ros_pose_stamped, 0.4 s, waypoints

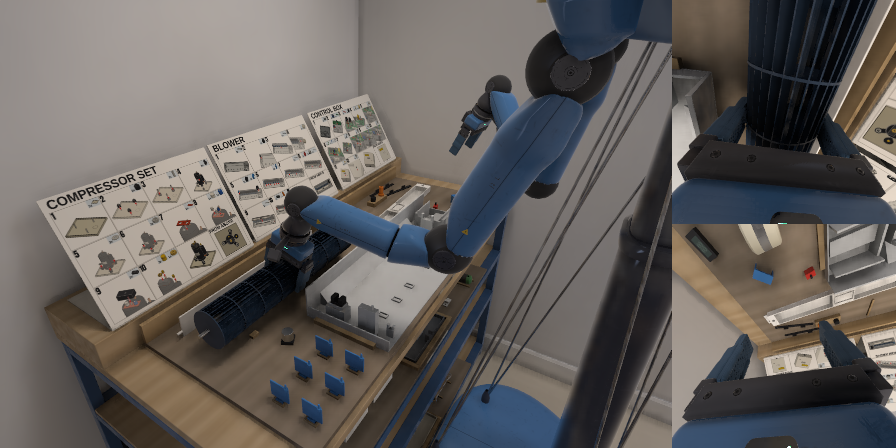R 422 -434 238, 42 -7 -91, 17 99 0, 94. L 595 306 81, 31 0 -95, 95 0 31, 91. Base. Camera -1 940 666, 50 -73 -46, -83 -56 -2
right_pose: {position: {x: 0.4218, y: -0.4340, z: 0.2378}, orientation: {x: 0.084, y: 0.973, z: -0.019, w: 0.216}}
right_gripper: {position: 0.0940}
left_pose: {position: {x: 0.5952, y: 0.3062, z: 0.0808}, orientation: {x: 0.699, y: 0.697, z: 0.110, w: 0.112}}
left_gripper: {position: 0.0915}
base: {forward: 0.0000, left: 0.0000, turn_left: 0.000}

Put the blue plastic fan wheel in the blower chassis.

right_pose: {position: {x: 0.4205, y: -0.4347, z: 0.3126}, orientation: {x: 0.084, y: 0.973, z: -0.019, w: 0.216}}
left_pose: {position: {x: 0.5944, y: 0.3065, z: 0.1591}, orientation: {x: 0.699, y: 0.697, z: 0.111, w: 0.113}}
left_gripper: {position: 0.0815}
base: {forward: -0.0002, left: 0.0000, turn_left: 0.000}
